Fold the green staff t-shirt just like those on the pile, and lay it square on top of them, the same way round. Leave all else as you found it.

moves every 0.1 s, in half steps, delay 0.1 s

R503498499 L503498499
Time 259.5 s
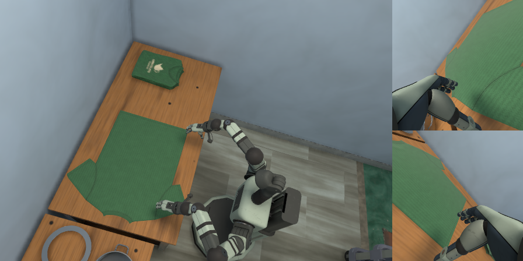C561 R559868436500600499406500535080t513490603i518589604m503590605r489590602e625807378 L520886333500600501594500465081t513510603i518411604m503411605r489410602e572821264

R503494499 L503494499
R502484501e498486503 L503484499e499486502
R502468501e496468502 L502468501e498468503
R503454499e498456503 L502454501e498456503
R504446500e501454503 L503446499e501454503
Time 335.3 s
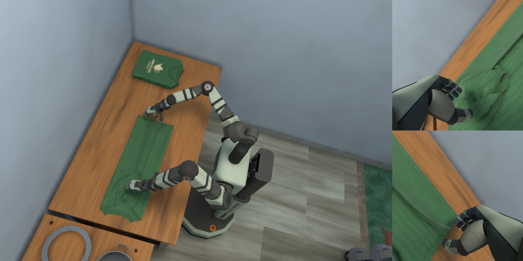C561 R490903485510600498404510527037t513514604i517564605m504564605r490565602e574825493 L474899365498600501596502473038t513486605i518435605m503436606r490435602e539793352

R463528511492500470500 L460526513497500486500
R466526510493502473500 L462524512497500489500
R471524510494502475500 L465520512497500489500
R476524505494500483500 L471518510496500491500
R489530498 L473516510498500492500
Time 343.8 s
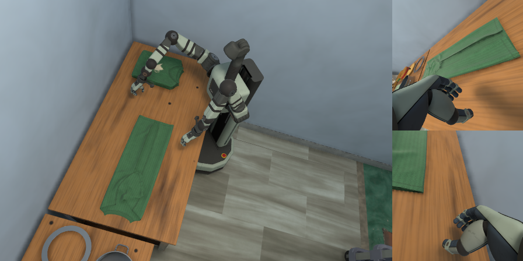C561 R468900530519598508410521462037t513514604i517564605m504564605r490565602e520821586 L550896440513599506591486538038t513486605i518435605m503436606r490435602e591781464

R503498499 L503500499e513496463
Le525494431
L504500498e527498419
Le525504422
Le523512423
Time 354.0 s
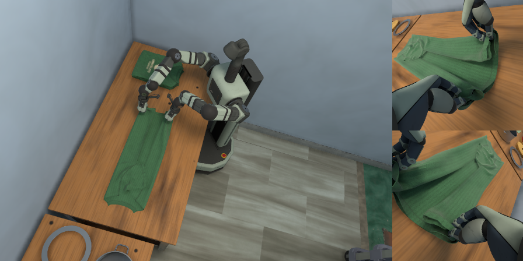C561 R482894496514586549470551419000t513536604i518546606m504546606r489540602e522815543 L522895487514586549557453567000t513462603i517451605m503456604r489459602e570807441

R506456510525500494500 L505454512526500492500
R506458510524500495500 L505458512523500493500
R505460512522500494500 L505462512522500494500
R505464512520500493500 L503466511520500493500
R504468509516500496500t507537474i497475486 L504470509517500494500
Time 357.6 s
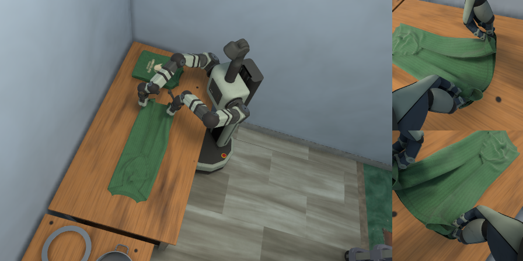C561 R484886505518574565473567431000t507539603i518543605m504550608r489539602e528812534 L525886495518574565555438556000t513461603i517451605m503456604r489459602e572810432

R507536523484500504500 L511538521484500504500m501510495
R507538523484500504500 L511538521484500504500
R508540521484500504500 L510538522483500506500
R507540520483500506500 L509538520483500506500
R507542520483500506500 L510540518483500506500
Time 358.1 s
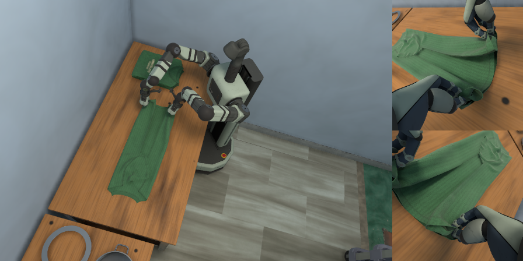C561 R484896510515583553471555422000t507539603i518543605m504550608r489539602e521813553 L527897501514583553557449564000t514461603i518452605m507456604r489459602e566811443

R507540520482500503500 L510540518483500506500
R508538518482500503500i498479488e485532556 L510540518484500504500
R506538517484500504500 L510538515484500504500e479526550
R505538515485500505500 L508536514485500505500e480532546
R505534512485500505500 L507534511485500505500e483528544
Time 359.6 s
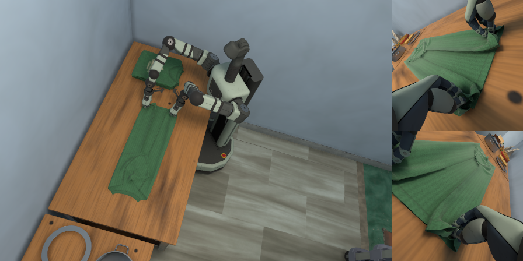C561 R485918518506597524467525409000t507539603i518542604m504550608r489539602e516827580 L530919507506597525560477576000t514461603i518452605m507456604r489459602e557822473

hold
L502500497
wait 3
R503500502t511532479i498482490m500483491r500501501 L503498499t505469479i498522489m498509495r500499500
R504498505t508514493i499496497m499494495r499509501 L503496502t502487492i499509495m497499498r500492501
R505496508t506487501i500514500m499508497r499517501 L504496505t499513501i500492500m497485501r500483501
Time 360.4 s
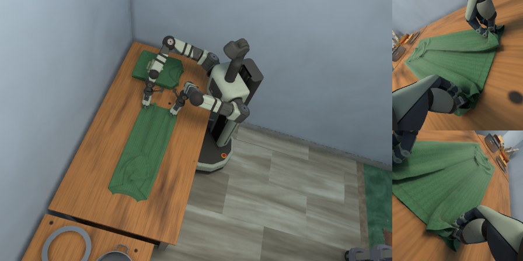C561 R485918518506597524467525409000t507539603i518542604m504550608r489540602e516827580 L530919507506597525560476576000t514461603i518452605m507456604r489458602e557822472

R504496509t506475502i500519501m499512498r499522500 L505494508t499524502i499485500m499480501r500479500
R504494509t506473502i500520501m500514499r501516499 L506492510t499527502i499483501m499482502r500487499
R505490508t502483501i500512500m500509500r501509499 L506492510t499516500i500490500m499491500r500492499
R505488508t500495500i500504500m500503500 L505490508t500505500i500497500m499498500
R505484508 L505486508e498504496
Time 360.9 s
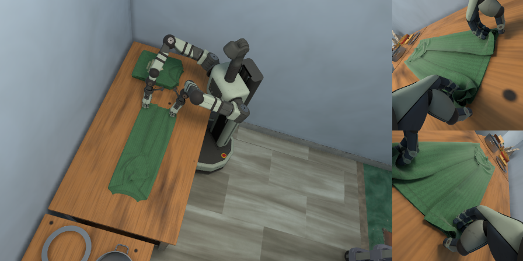C561 R486917520507597525467525409037t513514604i518564605m503564605r489563602e517826582 L531918509506597525560477576038t513486604i518435605m504436605r489437602e558822474

R505478508i500499500 L505478508i500501500
R505474508 L505474508500502500500
R504478505500508500500 L505478503500508500500
R502484501499516502500 L505484499499514502500
R497486498498520503500 L505488496498518503500
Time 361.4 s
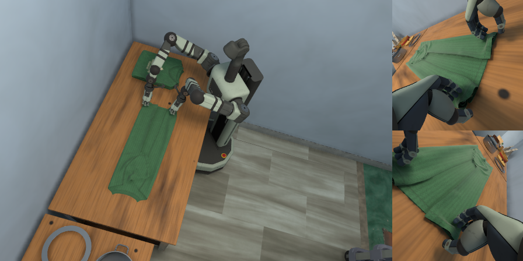C561 R486912523507597524465525410037t513514604i518564605m503564605r489564602e519823585 L532913511507597525562477575038t513486605i518436605m503436605r489436602e558820473

R497486498497522505500 L505488496497520505500
R497486498497526505500 L505486496495524504500
R497486498497528505500e502502508 L506486494495526504500
R497484498494530506500 L507486492495528504500
R496486500496532507500 L507486492497530505500
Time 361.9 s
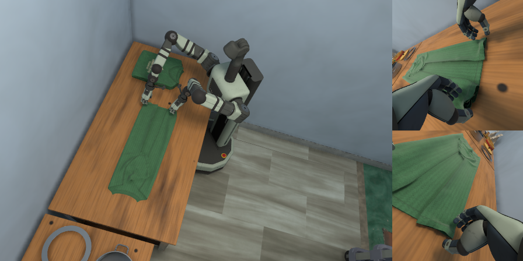C561 R485909522508598520445521419037t513514604i518564605m503564605r489564602e519822587 L532910510508598520576481562037t513486605i518436605m503436605r489436602e560816471

R495486497496532507500 L506486494497530505500
R495488497496534507500 L506488494495530504500
R495490497496534507500 L509490493494532506500
R496494500496536507500 L509492493494534506500
R496496500496536507500 L507496492494534506500
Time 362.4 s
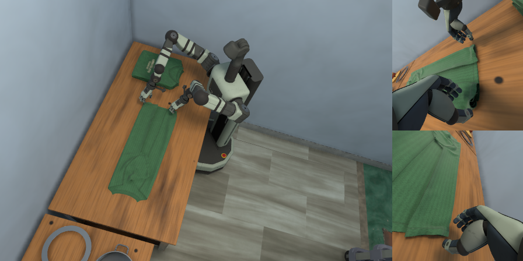C561 R483906522508599513422514439037t513514604i518564605m503564605r489564602e520821587 L533907509508599513591488539037t513486605i518436605m503436605r489436602e562812467

R497498498496536507500 L507498492495532504500
R497500498496534507500 L507502492497532505500e499506467
R495502497496534507500 L509504493497532505500
R495506497497534505500 L509506493497532505500
R496506500497532505500e490510473 L507506492494530506500
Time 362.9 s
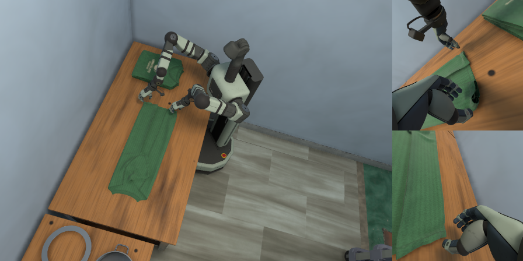C561 R481906521506600506406508466037t513514604i518564605m503564605r489564602e519820582 L535907507506600507599493510037t513486605i518436605m503436605r489436602e562811460

R497508501496530507500 L508508495494528506500
R498508499496530507500 L507508497497526505500
R498508499497528505500 L508508495498524503500
R498506496498524503500 L507508492496522502500
R497506498498520503500 L508508495496520502500
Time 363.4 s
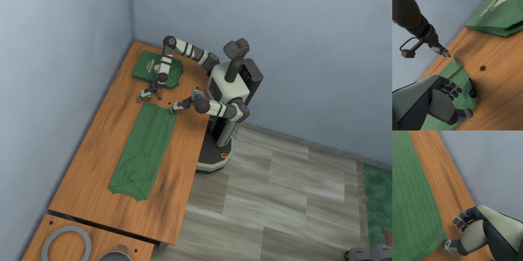C561 R480909521502600501400503494037t513514604i518564605m503564605r489564602e517822574 L535909505502600502599498485037t513486605i518436605m503436605r489436602e562813453

R498506499498518503500 L507506497498518503500
R502504501498510503500
hold
R503498499
hold
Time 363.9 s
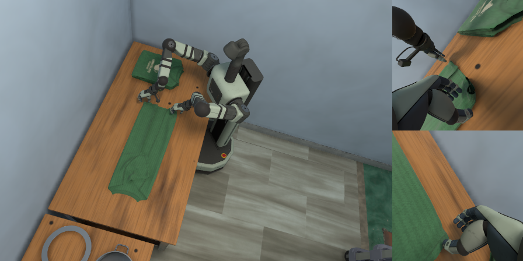C561 R479910521500600499400500506037t513514604i518564605m503564605r489564602e516823570 L536910504500600500596500473037t513486605i518436605m503436605r489436602e563814450

L501500498
R503506499 L499508497
R501516498 L499518497
R502524497 L498524499
R502526497502502501500 L497526498
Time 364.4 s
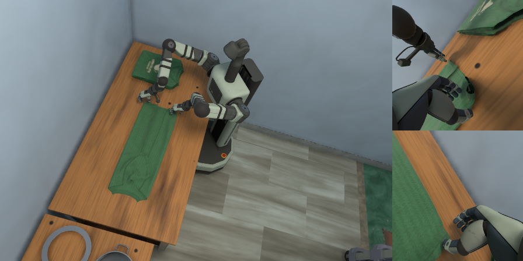C561 R479912520500600499400500506037t513514604i518564605m503564605r489564602e516824570 L536912504500600500596500473037t513486605i518436605m503436605r489436602e562816449

R502528497 L497526498
R502526497 L498528496
R502524497 L497526498
R502522497 L498522499
R504516498 L501514498
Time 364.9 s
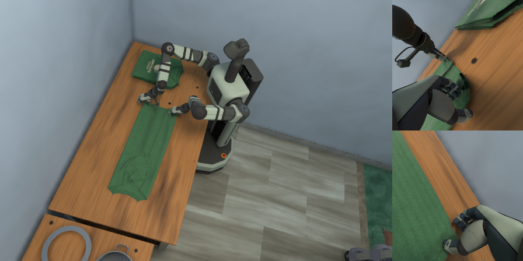C561 R478919520500600500400500507037t512514604i518564605m503564605r489564602e514828566 L534920504500600500596500473037t513486605i518436605m503436605r489436602e559822449

Rt501501500
Lm500498501
R500508500t502500501 L501506498i500499500
R502506501t503500501 Li500498501
Lm500497502
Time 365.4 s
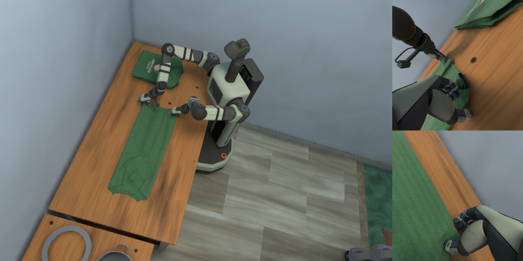C561 R478920519500600500400500507037t511514604i518564605m503564605r489564602e514829566 L534921504499600500596501473036t513486605i518437605m503437604r489436602e559823449

hold
R502506501t504500500 Li500497500
L503504499m501496501
Li500497500
R502504501
Rt504500501
Lm500496501
hold
Rt502502500i500499500m500498500r500498500 Lt500498500i500500501m500500501r500502500
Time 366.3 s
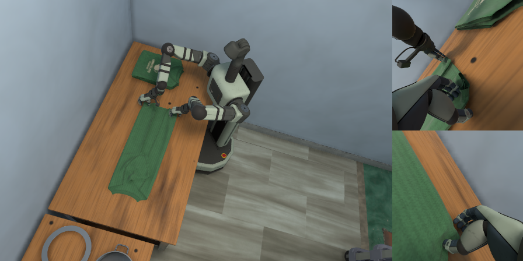C561 R479920520500600500400500507037t512515605i518564605m503564605r489564602e514828566 L534920504499600500596501473037t513486605i518436605m504436605r489436602e559823449

R504506500t501505500i500496500m500495500r500495500 L498504499t500495500i500504500m500504500r500505500
R507506500t500506500r500495500 L496506500t500495500i500505500m500505500r500505500
R507504500i500496500m500495500r500495500 L495506501t500495500i500506500m500505500r500506500
R507504500t501505500i500496500m500495500r500495500 L497504501t500495500i500505500m500504500r500506500
R509506501t501505500i500496500m500495500r500495500 L497504501t500495500i500505500m500504501r500506500
R510506499t501506500i500496500m500495500r500495500 L496504500t500495500i500505500m500504501r500506500
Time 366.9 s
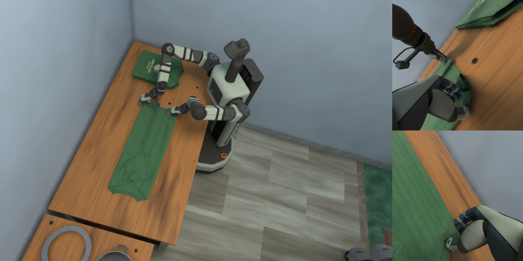C561 R480920519500600500400500507027t511519605i518559605m503557605r489557602e514828566 L532920504499600500596501473024t513480605i518443605m504443605r489443602e559823449

R510504499t501505500i500496500m500495500r500495500 L496506500t500495500i500505500m500504501r500506500
R509504501t501505500i500496500m500495500r500495500 L497506501t500495500i500505500m500504500r500506500
R509506501t501505500i500495500m500495500r500495500 L497506501t500494500i500505500m500504500r500506500
R509506501t501505500i500495500m500495500r500495500 L497506501t500494499i500504500m500504500r500506500
R509504501t501505500i500495500m500495500r500495500 L497506501t500493499i500505500m500504500r500506499
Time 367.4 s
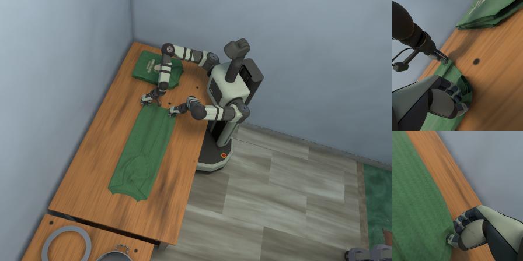C561 R481920519500600500400500507013t511526605i518553605m503550605r489549602e514828565 L530920505499600500596501473010t513474605i518451605m504450605r489452603e559823450

R509504501t501505500i500495500m500494500r500494500 L497506501t500493499i500505500m500504500r500506499
R507506500t501505500i500494500m500494500r500494500 L497506501i500505500m500504501r500506500
Rt501505500i500493500m500493499r500494500 Lt500498499i500505499
Rt501506500i500492499m500492499 Li500505499m500504501
R504506500501500498500t501502499i500491497m501495498 L503504499i500505499m500505500
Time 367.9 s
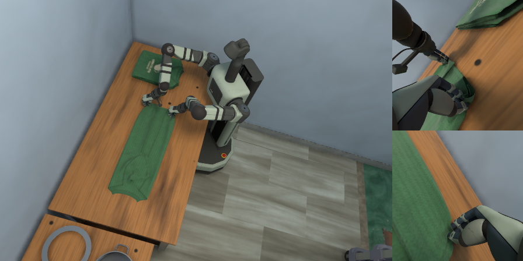C561 R483920519500600500400500507003t511530605i518548607m503545607r489541603e514828565 L529920505500600500596500473004t512473606i518457605m504456605r489460603e559823450

Rt502512497i499490497m501493497 Lm500505500
Rt504529487i498482492m502489493 L505506499t502480494i499508497m500504498
Rt507542476i496475487m502485491 Lt504465484i497516492m500507495
Rt508544471i497472484m502483490 Lt507455473i496522487m501512492
hold
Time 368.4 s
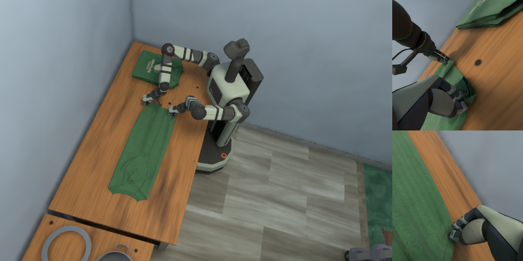C561 R482920519500600500400500507000t511532605i517544606m503543607r489539602e514828565 L529920505500600500596500473000t512472605i518461605m503459605r489461603e559823450

R503506502 Lt507456473i496523486
hold
Lm502514492
Lt507456472i496524485
R503504502
R503496502504500498500 L503498499504500498500
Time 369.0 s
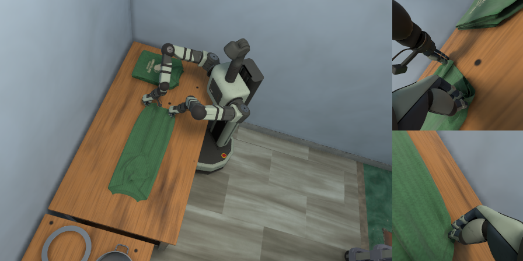C561 R483920519500600500400500507000t512533605i518544606m503543607r489539602e514828565 L529920505500600500596500473000t513467604i518459605m503462604r489461603e559823450

R502486501509498496500 L503486499509500496500t507460473i496526484
R500476500515498495500 L504476500514502497500t508463474m501508495
R503466499516500496500 L504466500518500497500
R503458499519500495500 L507462500519500495500
R502456501522500494500e517462456 L507458500522500494500
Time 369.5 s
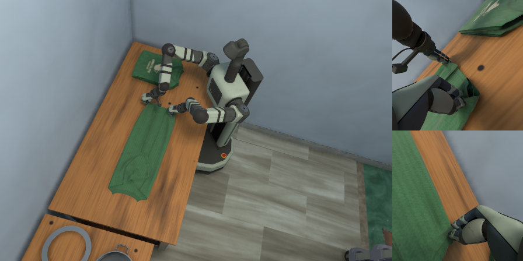C561 R483915520504599511400503506000t512533605i518544606m503543607r489539602e515824561 L529915505503599511596500473000t511464604i518458605m504465603r489461603e561821443

R499454502525500494500e524454447 L507458500523500493500
R498454503525500494500e528456445 L503454502523500493500
R498452503525500494500e529462447 L503452502525500494500
R500450504525500494500e530466446 L505452503526500492500
R500450504527500493500e534470443 L507452504526500492500
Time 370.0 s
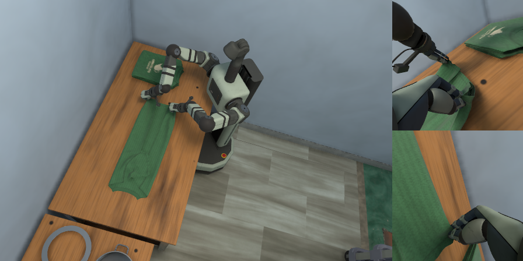C561 R482903521509594532401507507000t512533605i518544606m503543607r489539602e522813549 L530903506509594531596500472000t511464604i518459605m504465603r489461603e569819430

R500450504527502493500e536474443 L507452504526500492500
R500452504525502494500e538480444 L505454503526500492500
R500454504525500494500e539484446 L504454505526500492500
R500456504523500493500e536490447 L506456506525500494500
R500456504522500494500e535494449 L506458506522498494500
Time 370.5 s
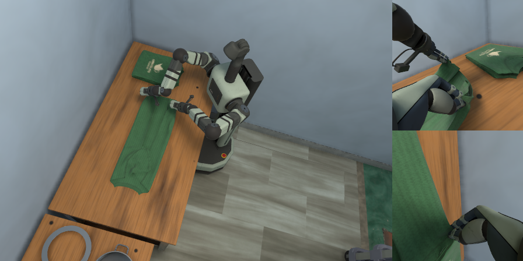C561 R482890522515584553401512510000t512533605i518544606m503543607r489539602e531806535 L532890507515584552596500472000t511464604i518459605m504465603r489461603e577820419

R501460505522500494500e531500456 L506462506522498494500
R501462505519500495500 L504466505519500495500i496525485
R500468504516500496500 L503470507516500496500
R500474504514500497500e517510471 L503474507515500495500
R501484505509500496500e513508478 L502482504
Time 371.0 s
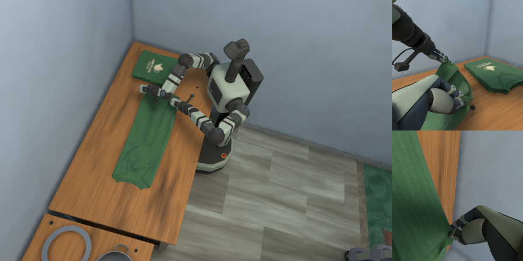C561 R482880524519572566402515512000t512533605i518544606m503543607r489539602e539805525 L532881509518573566596500473000t511464604i518460605m504464603r489461603e582822413

hold
hold
L501500503500500500500
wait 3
R502498501 L502500504
L501500505
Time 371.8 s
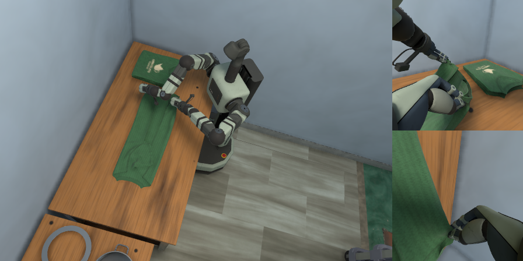C561 R482879524520570568402515512000t512533605i518544606m503543607r489539602e541805523 L533879509519571568596500473000t511464604i518460605m504464603r489461603e583822412

hold
R501500503
hold
hold
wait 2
B502503500
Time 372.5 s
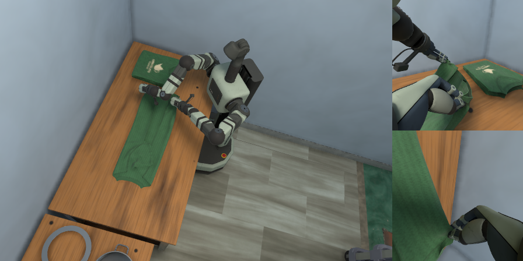C561 R482879524520570568402515512000t512533605i518544606m503543607r489539602e541806522 L532879509519571568596500473000t511464604i518460605m504464603r489461603e582822413

B507509500
B513517500
B519524501
Rt508542472 B524531501
B529537501
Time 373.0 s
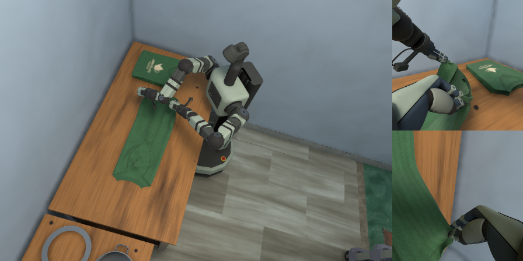C561 R479879515520571568402516512000t512533605i518544606m503543607r489539602e538806515 L530879500519571568596500473000t511464604i518460605m504464603r489461603e580823405

B533542500
B537547500
B539550501
B541553501
B543555501
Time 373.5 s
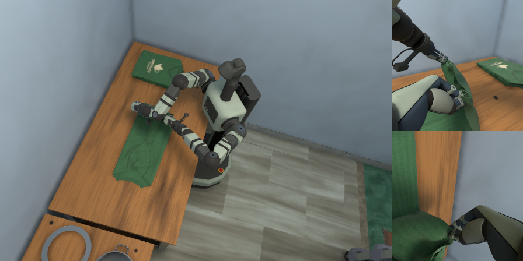C561 R471879484520570568402516512000t512533605i518544606m503543607r489539602e531806486 L522879470519571568596500473000t511464604i518460605m504464603r489461603e573823377

B545557501
B544557501
B543555501
B542553501
B539550501
